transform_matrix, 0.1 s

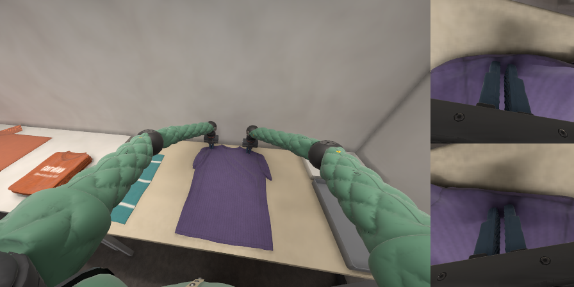R 999 -140 16, 4 0 -100, 1 -100 0, 8. L 1009 157 18, 4 0 -100, -1 -100 0, 7. Base. Camera 155 11 823, 74 10 -66, 13 -99 0
right matrix: 0.999 0.006 0.044 0.999 0.006 -1.000 -0.003 -0.140 0.044 0.004 -0.999 0.016; gripper: 0.008
left matrix: 0.999 -0.012 0.039 1.009 -0.012 -1.000 -0.004 0.157 0.039 0.003 -0.999 0.018; gripper: 0.007
base: 0.000 0.000 0.000

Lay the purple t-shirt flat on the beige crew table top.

right gripper: 0.009
left matrix: 0.999 -0.012 0.039 1.007 -0.012 -1.000 -0.004 0.162 0.039 0.004 -0.999 0.018; gripper: 0.009
